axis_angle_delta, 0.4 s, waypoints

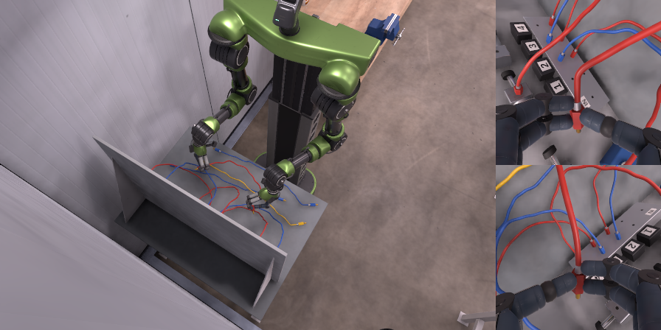R 401 -209 1084, 44 29 -85, 38 80 47, 4, tips 0 -10 127, 12 11 130, -12 11 131. L 437 91 1061, 63 -40 -66, -36 61 -71, 5, tips 0 10 126, 12 -12 130, -12 -12 131. Base. Camera 880 404 2692, -34 -25 -91, -53 85 -3

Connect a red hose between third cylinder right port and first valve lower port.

right position: 6.3 0.5 0.7; rotation: -0.26 0.07 0.96 15.6; gripper: 0.0; thumb: 0.0 1.3 -0.8; index: 0.0 -1.2 -0.7; middle: 0.0 -1.4 -0.9
left position: 4.9 -4.8 -5.3; rotation: 0.34 0.13 -0.93 20.4; gripper: 0.0; thumb: 0.0 -1.7 -1.2; index: 0.0 1.7 -1.0; middle: 0.0 1.8 -1.1
base: 0.0 0.0 0.0
